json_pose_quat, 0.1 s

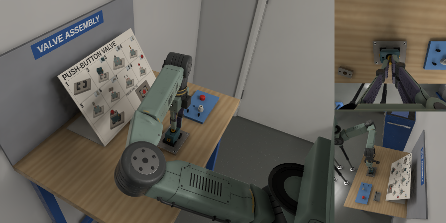R 622 -219 953, 0 0 -100, -2 -100 0, 6. Base. Camera 340 411 1628, 33 -67 -67, -88 -47 3
{"arm": {"position": [0.622, -0.219, 0.953], "rotation": [0.000, 1.000, -0.010, 0.001], "gripper": 0.006}, "base": [0.000, 0.000, 0.000]}

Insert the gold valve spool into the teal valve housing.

{"arm": {"position": [0.622, -0.219, 0.948], "gripper": 0.000}}
